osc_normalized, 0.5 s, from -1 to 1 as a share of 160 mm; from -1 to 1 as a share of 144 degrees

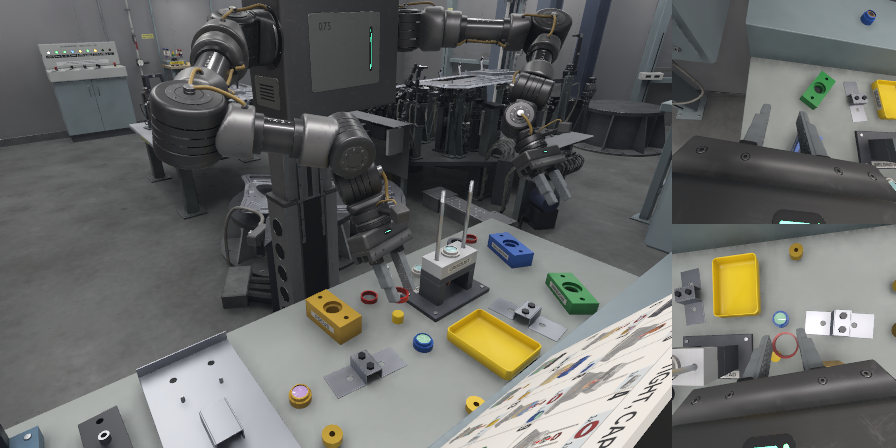R 557 -243 104, 50 7 -86, 13 -99 0, 35. L 583 241 156, 69 -13 -71, -18 -98 0, 37. Base. Camera 953 -681 528, -71 54 -45, 61 79 -2

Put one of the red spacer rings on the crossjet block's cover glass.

[-0.403, 0.556, 0.237, 0.002, -0.001, -0.014, 0.53, 0.000, 0.000, 0.000, 0.000, 0.000, 0.000, 0.32, 0.000, 0.000, 0.000]
